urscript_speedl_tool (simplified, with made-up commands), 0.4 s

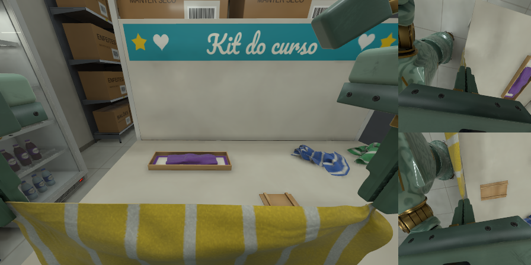R 171 102 90, 0 100 1, -6 -1 100, 2. L -194 122 91, 0 100 1, 1 -1 100, 2. Base. Head 0 24. Camera 1221, 0 41 91, 100 0 0

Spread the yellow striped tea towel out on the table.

right: speedl(in_tool([0.000, 0.045, 0.074, 0.00, 0.00, 0.00]), a=5)
right: rq_move(255)
left: speedl(in_tool([-0.002, 0.046, 0.078, 0.00, 0.00, 0.00]), a=5)
left: rq_move(255)
set_base([0.000, 0.000, 0.000])
set_head([0.00, 0.00])
